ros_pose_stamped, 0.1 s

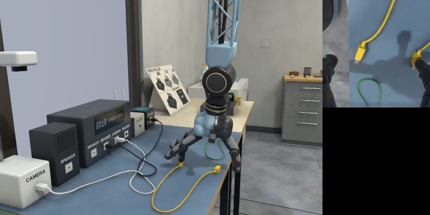R 546 -162 28, 7 -22 -97, 98 -14 11, 150, tips 0 -87 176, 30 125 157, 0 87 177, -30 123 158. Camera 603 678 382, 11 -97 -21, -99 -11 -1
pose: {position: {x: 0.5460, y: -0.1625, z: 0.0278}, orientation: {x: 0.754, y: 0.646, z: -0.045, w: 0.109}}
gripper: {position: 0.1501}
thumb: {thumb_x: 0.0000, thumb_y: -0.0867, thumb_z: 0.1760}
index: {index_x: 0.0303, index_y: 0.1248, index_z: 0.1567}
middle: {middle_x: 0.0000, middle_y: 0.0867, middle_z: 0.1774}
ring: {ring_x: -0.0303, ring_y: 0.1233, ring_z: 0.1583}

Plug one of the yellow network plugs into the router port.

pose: {position: {x: 0.5419, y: -0.1618, z: 0.0277}, orientation: {x: 0.754, y: 0.647, z: -0.046, w: 0.106}}
gripper: {position: 0.1461}
thumb: {thumb_x: 0.0000, thumb_y: -0.0860, thumb_z: 0.1761}
index: {index_x: 0.0303, index_y: 0.1250, index_z: 0.1561}
middle: {middle_x: 0.0000, middle_y: 0.0831, middle_z: 0.1781}
ring: {ring_x: -0.0303, ring_y: 0.1255, ring_z: 0.1561}
